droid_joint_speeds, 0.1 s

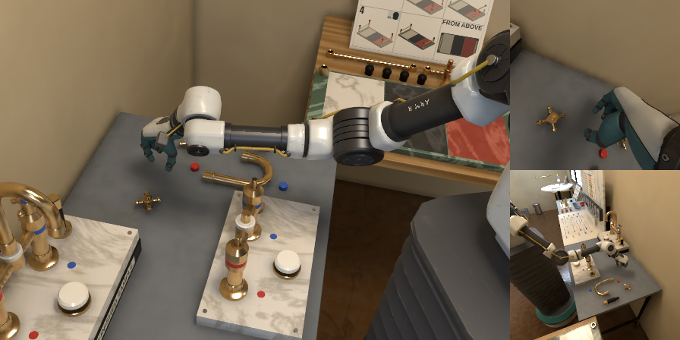R joints 20 32 64 7 -57 39, 500 -561 78, 0 0 -100, 71 -71 0, 21, tips 15 22 125, 15 72 126, 6 44 74, -10 40 66, -21 39 59. Torso joints 449. Base. Camera 551 370 938, -21 -70 -69, -97 21 8

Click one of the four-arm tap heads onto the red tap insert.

[-0.18, 0.38, -0.11, 0.40, 0.16, -0.02, 0.79, 0.000, 0.000, 0.000, 0.000, 0.000, 0.000, 0.000, 0.000, 0.000, 0.000, 0.000, 0.000, 0.000, 0.000, 0.000, 0.000, 0.000, 0.000, 0.00]
